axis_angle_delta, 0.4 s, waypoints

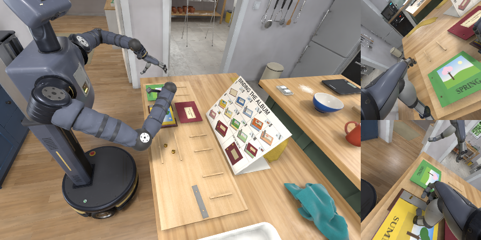R 471 77 24, -13 -1 -99, -1 100 -1, 18, tips 17 24 107, 18 69 108, 7 44 66, -10 42 58, -22 41 53. L 467 319 103, 1 0 -100, -100 -1 -1, 96, tips 15 35 107, 21 -129 108, 5 -130 109, -13 -130 105, -30 -124 84. Base. Camera 369 -740 725, 21 68 -71, 97 -22 7

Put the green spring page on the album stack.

right position: 0.0 0.0 0.2; gripper: 2.1; thumb: -0.1 -0.2 0.0; index: -0.1 0.3 0.0; middle: 0.0 0.0 0.7; ring: 0.0 -0.1 0.5; little: 0.0 -0.2 0.4
left rotation: -0.13 -0.96 -0.27 0.1; thumb: 0.0 0.0 0.0; middle: 0.0 0.0 0.0; ring: 0.0 0.0 0.0; little: 0.0 0.0 0.0
base: 0.0 0.0 0.0
